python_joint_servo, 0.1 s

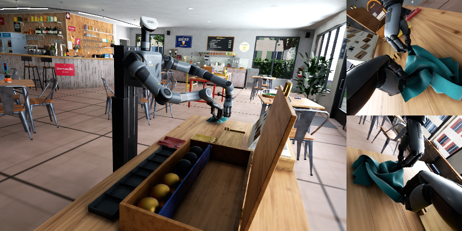R joints 47 6 -61 75 21 -58 36, 578 165 63, 4 -1 -100, 79 61 2, 0, tips 14 47 119, 24 56 124, 6 58 124, -13 51 121. L joints 60 57 -70 61 125 -61 -82, 631 295 65, 3 1 -100, -14 99 0, 0, tips 16 -51 118, 24 -54 124, 6 -54 123, -13 -51 121. Torso joints 681. Base. Camera 848 -1445 495, -35 90 -26, 93 37 6
right.servo_j([0.813, 0.105, -1.073, 1.308, 0.363, -1.013, 0.623])
right.gripper.move(0.000)
right.move_thumb(0.014, 0.047, 0.119)
right.move_index(0.024, 0.056, 0.124)
right.move_middle(0.006, 0.058, 0.124)
right.move_ring(-0.013, 0.051, 0.121)
left.servo_j([1.043, 0.987, -1.223, 1.062, 2.178, -1.072, -1.437])
left.gripper.move(0.000)
left.move_thumb(0.016, -0.051, 0.118)
left.move_index(0.024, -0.054, 0.124)
left.move_middle(0.006, -0.054, 0.123)
left.move_ring(-0.013, -0.051, 0.121)
torso.move(0.681)
base.move(0.000, 0.000, 0.000)

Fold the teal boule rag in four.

right.servo_j([0.806, 0.191, -1.070, 1.431, 0.394, -1.016, 0.527])
right.move_thumb(0.021, 0.070, 0.106)
right.move_index(0.023, 0.037, 0.115)
right.move_middle(0.006, 0.047, 0.119)
left.servo_j([1.036, 1.082, -1.223, 1.244, 2.161, -1.000, -1.399])
left.move_thumb(0.021, -0.070, 0.107)
left.move_index(0.023, -0.037, 0.115)
left.move_middle(0.006, -0.046, 0.119)
left.move_ring(-0.013, -0.052, 0.121)
